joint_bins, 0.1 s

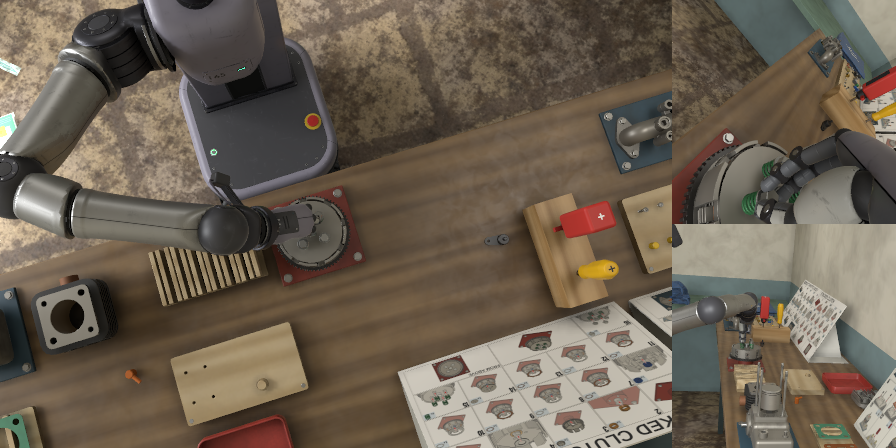R joints 120 39 73 109 -53 -52 -25, 416 34 117, 0 -2 -100, 9 100 -2, 5, tips 13 30 104, 20 46 105, 4 49 106, -8 35 48. Torso joints 621. Base. Camera 548 61 1122, -11 3 -99, 31 95 0

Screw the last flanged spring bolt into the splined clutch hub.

150 120 110 139 104 140 189 0 128 128 128 128 128 128 128 128 128 128 128 128 128 128 128 128
